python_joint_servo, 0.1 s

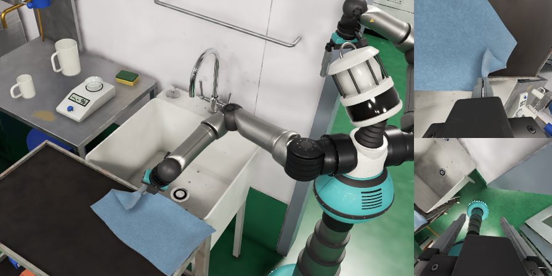R joints 123 26 -77 90 -58 115 -106, 334 -61 1287, 0 0 -100, 0 -100 0, 80. L joints 83 20 107 103 -46 -79 25, 248 611 939, 43 33 -84, 28 83 47, 3. Torso joints 292. Camera -708 677 2072, 70 -21 -68, -24 -97 4
right.servo_j([2.141, 0.456, -1.341, 1.564, -1.010, 2.010, -1.842])
right.gripper.move(0.080)
left.servo_j([1.441, 0.355, 1.861, 1.798, -0.810, -1.372, 0.428])
left.gripper.move(0.003)
torso.move(0.292)

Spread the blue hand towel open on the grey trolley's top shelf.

left.servo_j([1.411, 0.357, 1.778, 1.731, -0.911, -1.421, 0.371])
left.gripper.move(0.000)
